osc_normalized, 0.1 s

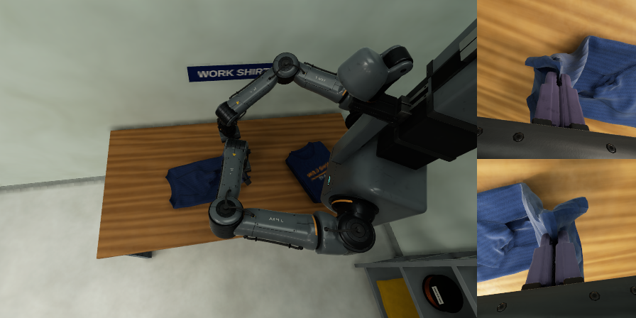R 508 -110 253, -14 -10 -99, -80 -58 17, 7. L 400 36 253, -14 -10 -99, 80 58 -17, 4. Base. Camera 335 458 1271, 10 -44 -89, -93 -37 8

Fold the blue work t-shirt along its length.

[0.000, 0.000, 0.000, 0.000, 0.000, 0.000, 0.85, 0.000, 0.000, 0.000, 0.000, 0.000, 0.000, 1.00, 0.014, 0.010, 0.000]
